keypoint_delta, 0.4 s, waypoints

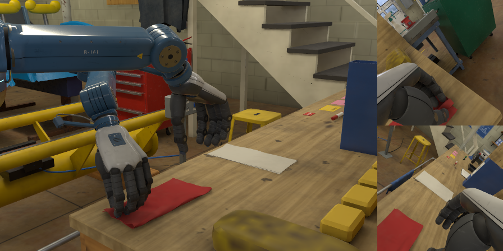R 10 312 934, 1 100 2, 62 -2 79, 56, tips 21 28 177, 30 105 178, 5 105 178, -18 106 172, -39 109 155. L -186 464 892, -1 100 -1, -56 0 83, 17, tips 22 -58 176, 30 -96 178, 5 -96 178, -18 -96 173, -39 -99 155. Camera 1345, 0 28 96, 100 1 0

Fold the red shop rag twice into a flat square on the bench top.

R500500500t500500500i500500500m500500500l500500500 L504500494495498508490502516t500500500i500501500m500500500r500500500l500500500
